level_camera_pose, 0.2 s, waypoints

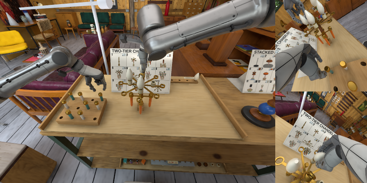R 30 266 470, -1 100 0, 9 0 100, 25, tips 15 29 134, 26 71 135, 7 69 135, -11 46 60. L -222 396 453, 0 100 0, -98 0 -22, 21, tips 14 -25 135, 16 -78 136, 7 -47 80, -11 -44 71. Base. Camera 1333, 0 68 74, 100 0 0
R507567367499600500509500600025t500500500i500500500m500500500r500500500 L445599363500600500402500478021t500500500i500500500m500500500r500500500 B500500500

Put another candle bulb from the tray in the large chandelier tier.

R507567367500600500543500590010t499522494i498487496m500494498 Lm500500499
